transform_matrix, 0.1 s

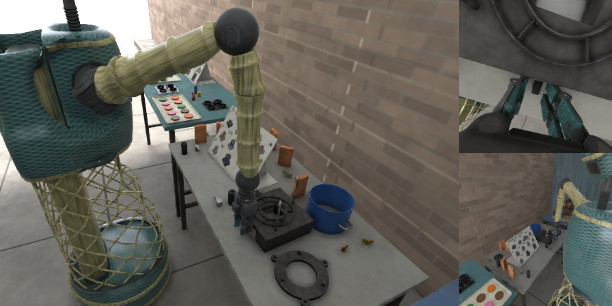R 459 -580 51, 0 0 -100, -1 -100 0, 34. Base. Camera 15 -1231 892, 41 73 -54, 88 -47 3
matrix: 1.000 -0.007 -0.003 0.459 -0.007 -1.000 0.004 -0.580 -0.003 -0.004 -1.000 0.051; gripper: 0.034
base: 0.000 0.000 0.000

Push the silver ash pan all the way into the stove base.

matrix: 1.000 -0.006 0.001 0.455 -0.006 -1.000 0.003 -0.581 0.001 -0.003 -1.000 0.060
